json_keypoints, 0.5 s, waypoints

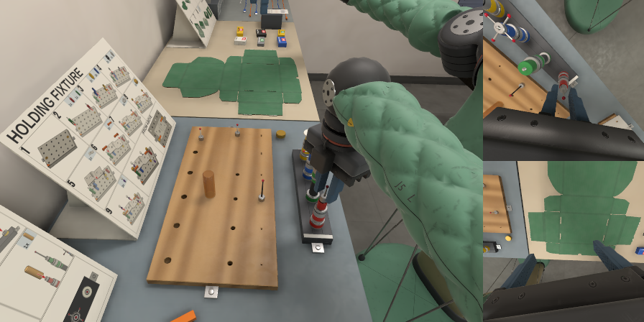R 528 -612 274, 0 0 -100, 0 -100 0, 110. L 560 15 110, 0 0 -100, -31 95 0, 21. Base. Camera 798 336 516, -17 -72 -67, -98 22 1
{"right": {"points": [528.2, -612.2, 393.6, 527.9, -546.9, 273.7, 527.9, -676.9, 273.5]}, "left": {"points": [560.3, 14.9, 229.8, 553.8, 34.8, 109.8, 566.6, -4.6, 109.7]}, "base": [0.0, 0.0, 0.000]}

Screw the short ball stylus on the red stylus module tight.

{"right": {"points": [528.4, -612.4, 393.3, 528.1, -547.1, 273.5, 528.1, -677.1, 273.1]}, "left": {"points": [561.0, 15.4, 229.2, 540.2, 19.2, 109.3, 581.0, 11.8, 109.1]}}
